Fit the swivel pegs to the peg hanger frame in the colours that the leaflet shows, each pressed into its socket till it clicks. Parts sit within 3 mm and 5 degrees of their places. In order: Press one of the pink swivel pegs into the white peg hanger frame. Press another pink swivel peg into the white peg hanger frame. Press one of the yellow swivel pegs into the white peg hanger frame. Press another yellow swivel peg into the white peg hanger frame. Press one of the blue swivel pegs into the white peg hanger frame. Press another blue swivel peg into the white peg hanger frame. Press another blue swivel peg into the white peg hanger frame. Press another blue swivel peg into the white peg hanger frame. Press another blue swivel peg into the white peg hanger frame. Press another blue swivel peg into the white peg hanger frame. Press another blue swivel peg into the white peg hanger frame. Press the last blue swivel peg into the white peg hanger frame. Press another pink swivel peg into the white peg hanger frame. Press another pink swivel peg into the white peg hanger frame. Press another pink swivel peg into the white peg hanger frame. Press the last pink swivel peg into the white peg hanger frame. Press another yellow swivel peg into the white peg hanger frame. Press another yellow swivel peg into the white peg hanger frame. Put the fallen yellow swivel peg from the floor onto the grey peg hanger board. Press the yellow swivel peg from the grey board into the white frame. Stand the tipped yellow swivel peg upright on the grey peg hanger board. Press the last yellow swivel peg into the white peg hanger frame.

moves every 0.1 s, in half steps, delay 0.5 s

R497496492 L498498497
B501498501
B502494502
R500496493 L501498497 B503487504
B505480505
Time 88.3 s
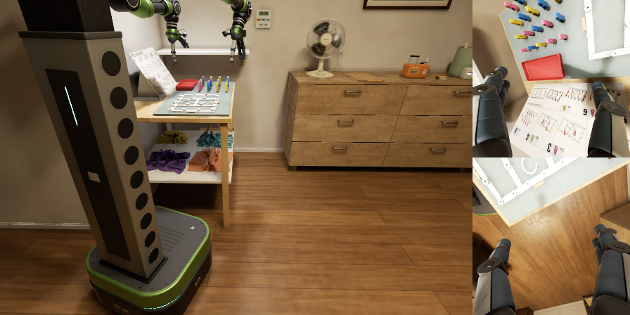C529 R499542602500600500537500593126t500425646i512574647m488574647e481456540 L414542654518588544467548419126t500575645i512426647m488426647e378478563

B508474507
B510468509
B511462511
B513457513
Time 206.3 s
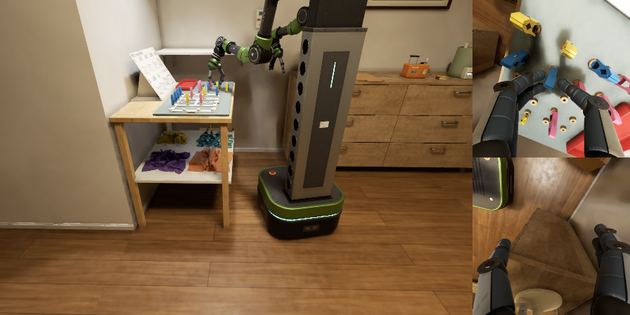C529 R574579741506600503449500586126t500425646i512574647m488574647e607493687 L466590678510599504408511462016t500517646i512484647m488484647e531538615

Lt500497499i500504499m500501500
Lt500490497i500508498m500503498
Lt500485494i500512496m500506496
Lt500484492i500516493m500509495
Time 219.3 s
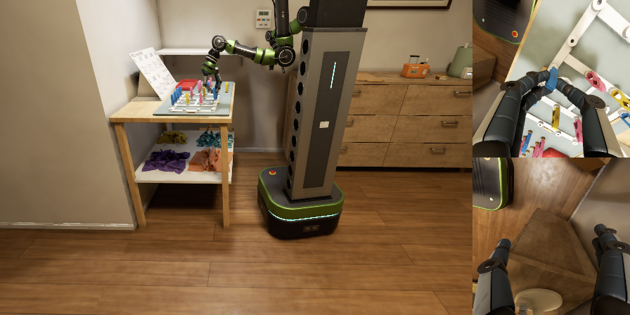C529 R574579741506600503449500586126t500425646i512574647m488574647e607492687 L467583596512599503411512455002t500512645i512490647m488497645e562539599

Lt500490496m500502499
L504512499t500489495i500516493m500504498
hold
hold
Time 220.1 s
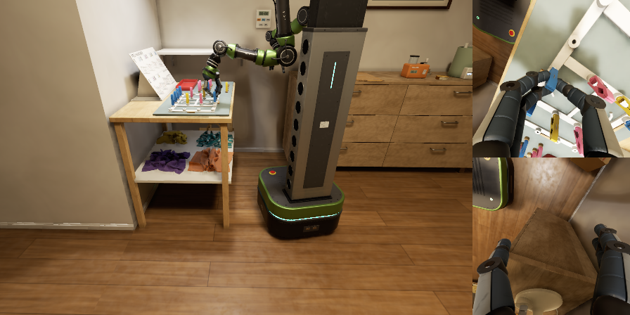C529 R575579741506600503449500586126t500425646i512574647m488574647e607492687 L468589596511599502412511455001t500512644i512490646m488498644e563538599

L503486498t500503500i500497500m500497500
L502470499t500504500i500497500m500495500
L501446502t500513501i500487500m500481502
L500428510t500510501i500489500
L494428538t500506501i500492500
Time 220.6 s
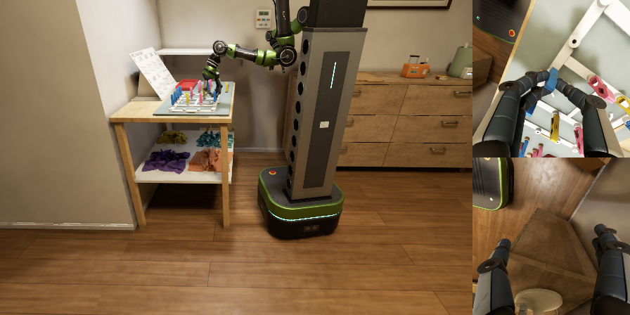C529 R574579741506600503449500586126t500425646i512574647m488574647e607492687 L468589596511599502412511455003t500513644i512489646m488497644e563538599

L484442569500502500500
L477464601502504499500
L472482621502504499500m500499500
L470492632503506501500
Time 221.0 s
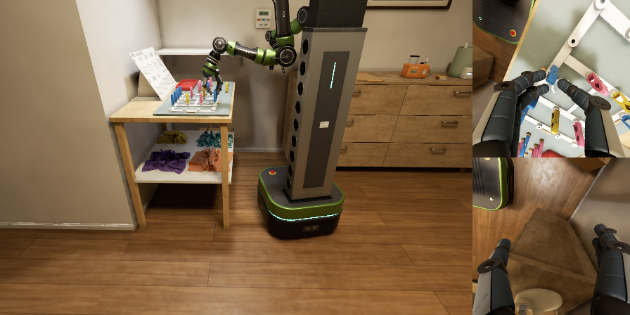C529 R574579741506600503449500586126t500425646i512574647m488574647e607492687 L468582596511599502412511455026t500523645i512479647m488482646e562539598

L469496635
L470498637503506501500
L470498637
L470498637504506502500
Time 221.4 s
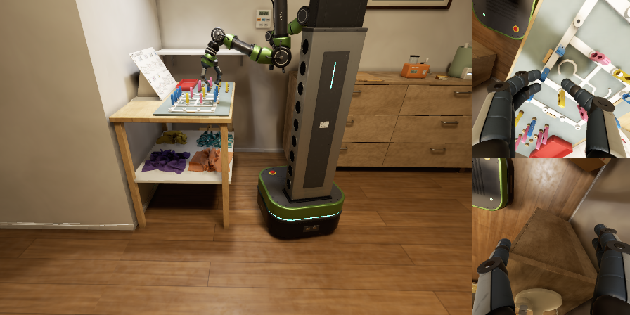C529 R574579741506600503449500586126t500425646i512574647m488574647e607492687 L464575610511599502411511456031t500524645i512476647m488477646e554540597

L470498637
L470502632504504502500
L473508626503504501500
L478526602503504501500
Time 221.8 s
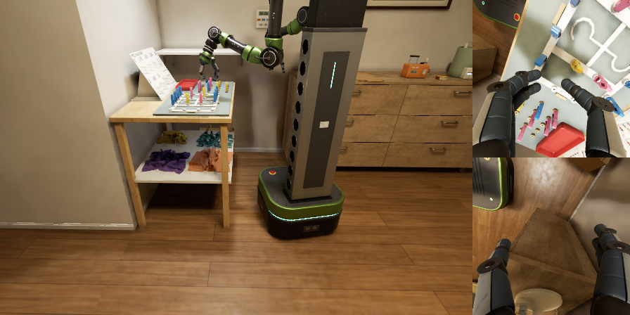C529 R574579741506600503449500586126t500425646i512574647m488574647e607492687 L459574633511599502410511459031t500524645i512476647m488477646e542540600

L485546573
L492560542
L498564518
L501554504
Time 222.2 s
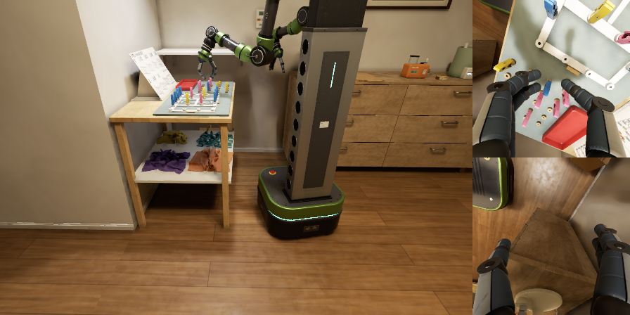C529 R574579741506600503449500586126t500425646i512574647m488574647e607493687 L453575655510599503409511461031t500524645i512476647m488477646e530539609

L502540499
L502524499
L503512498
hold
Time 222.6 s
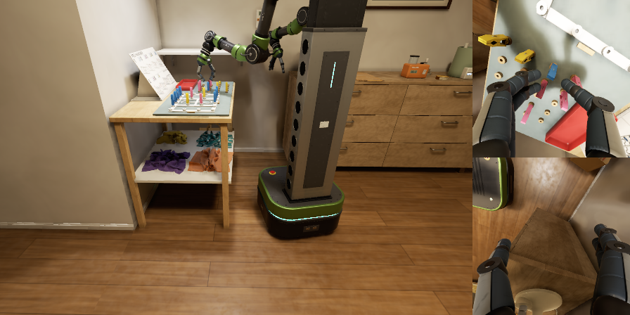C529 R574579742506600503449500586126t500425646i512574647m488574647e607493687 L451584665511599503408511462031t500524645i512476647m488477646e527538614

hold
hold
Lt500496500i500504500m500504500
Lt500495500i500505500
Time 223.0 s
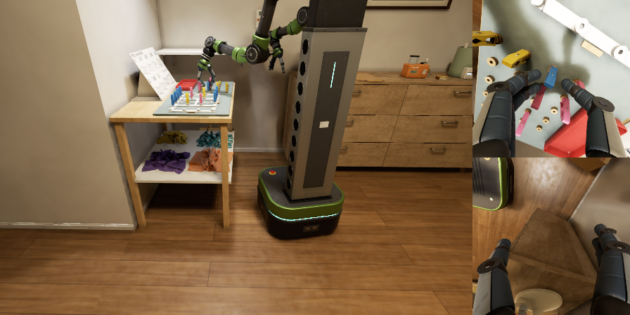C529 R574579741506600503449500586126t500425646i512574647m488574647e607493687 L451589665510599504408511462031t500524645i512476647m488477646e527538613

Li500505500m500505500
Lt500495500i500505500m500505500
Lt500495500i500505500m500505500
Lt500495500i500505500m500505500
Lt500495500i500505500m500505500
